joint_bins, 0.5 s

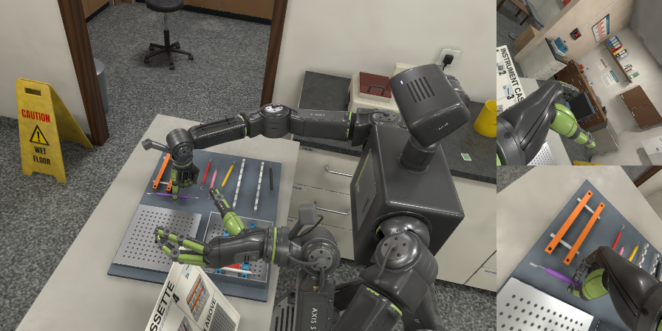R joints 81 8 -83 44 71 -93 126, 622 -94 914, 0 46 -89, -1 -89 -46, 1, tips 18 23 126, 20 41 117, 6 35 72, -9 33 68, -19 34 62. L joints 45 50 5 137 36 -87 127, 470 303 1334, 83 -56 3, -56 -82 10, 96, tips 15 12 123, 21 -106 124, 4 -106 125, -13 -107 122, -28 -104 102. Torso joints 442. Base. Camera 355 696 1839, 5 -72 -69, -98 -15 9

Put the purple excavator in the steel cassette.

131 129 130 130 128 124 128 0 129 128 127 128 127 126 128 128 128 128 128 128 128 128 128 128 128 128 128 128 128 128 255 128 128 128 128 128 128 128 128 128 128 128 128 128 128 128 128 128 128 128
